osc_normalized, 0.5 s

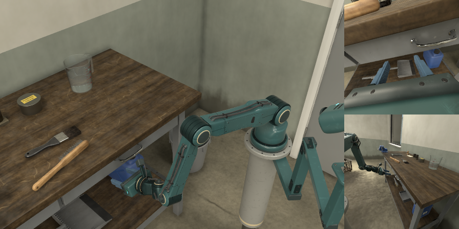R 563 52 56, 66 -65 -36, -70 -71 0, 65. Camera 411 976 1083, -4 -78 -62, -100 5 0

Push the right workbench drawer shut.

[-0.121, 0.113, 0.103, 0.001, 0.000, 0.005, -0.45]
